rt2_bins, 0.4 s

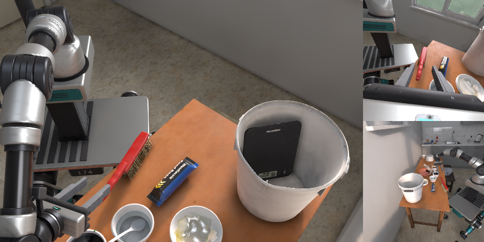R 151 -457 167, 37 76 -53, 91 -41 5, 58. Camera 349 -899 951, 5 63 -77, 100 -8 -1

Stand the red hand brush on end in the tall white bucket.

0 127 133 110 133 131 122 140
